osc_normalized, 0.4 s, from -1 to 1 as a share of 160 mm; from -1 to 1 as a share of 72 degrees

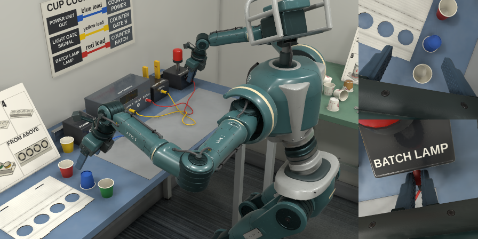R 615 -318 48, 33 -1 -95, -1 -100 0, 11. L 416 535 153, 49 8 -87, 16 -99 0, 80. Base. Camera -502 1324 940, 51 -71 -49, -82 -58 -2

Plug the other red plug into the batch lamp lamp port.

[-0.003, 0.002, 0.003, -0.002, 0.002, -0.002, 0.50, 0.000, 0.000, 0.000, 0.000, 0.000, 0.000, -0.46, 0.000, 0.000, 0.000]
